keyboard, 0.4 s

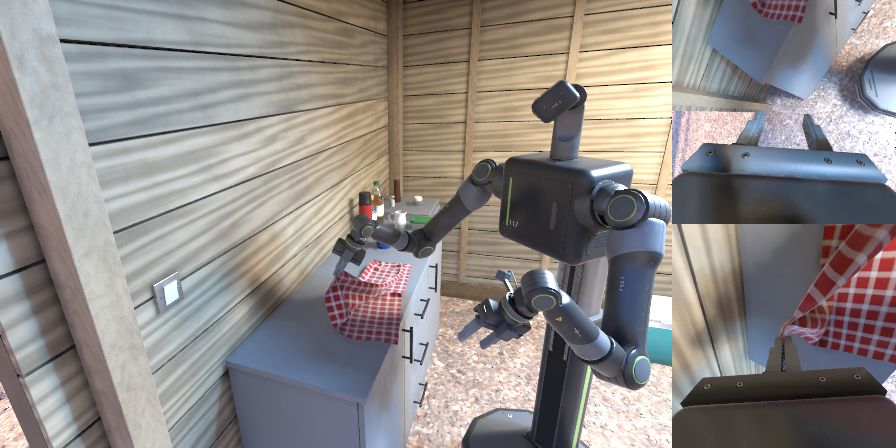R -33 629 1237, -48 87 8, 86 49 -16, 2. L 293 580 754, -48 81 34, 87 47 12, 55. Camera 830, -2 34 94, 100 6 0

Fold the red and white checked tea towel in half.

R> a33 f7 w23 x2
